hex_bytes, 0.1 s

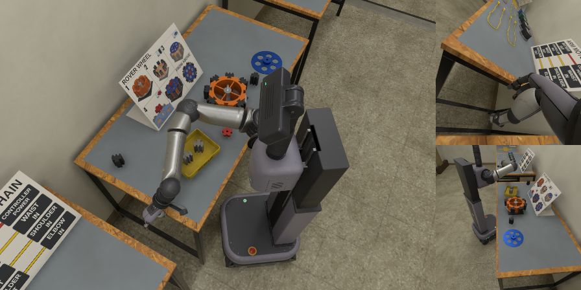R -227 1209 357, 0 100 0, -82 0 -57, 43, tips 13 1 104, 12 77 105, 5 36 62, -8 34 55. Base. Camera 2104, 1 87 50, 100 -1 0

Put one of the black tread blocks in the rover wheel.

7388007EC8007FF83C614800800800800800800800800800800800800800800800
